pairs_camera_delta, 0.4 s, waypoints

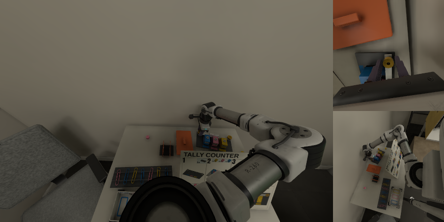R 236 144 780, 0 71 71, 3 -71 71, 35. Base. Camera 695, 0 -71 -71

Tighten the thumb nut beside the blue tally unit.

position x=+0 y=+0 z=+0 rotation rx=+0.0 ry=-31.3 rz=-31.3 | base forward=+0 left=+0 turn_left=+0.0
